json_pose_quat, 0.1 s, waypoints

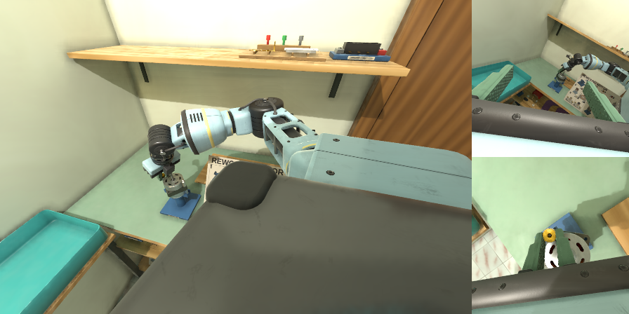R 548 -343 175, 39 -7 -92, -16 -99 0, 18. L 272 350 471, 62 -78 -6, -75 -62 21, 110. Base. Head -61 39. Camera 81 -75 633, 38 -68 -62, -87 -49 0
{"right": {"position": [0.548, -0.343, 0.175], "rotation": [0.018, 0.976, -0.079, 0.204], "gripper": 0.018}, "left": {"position": [0.272, 0.350, 0.471], "rotation": [0.360, 0.687, -0.244, 0.582], "gripper": 0.110}, "base": [0.000, 0.000, 0.000], "head": [-1.063, 0.676]}

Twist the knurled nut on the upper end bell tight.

{"right": {"position": [0.551, -0.343, 0.171], "rotation": [0.017, 0.976, -0.077, 0.205], "gripper": 0.009}, "left": {"position": [0.274, 0.349, 0.470], "rotation": [0.358, 0.689, -0.245, 0.580]}, "head": [-1.053, 0.676]}
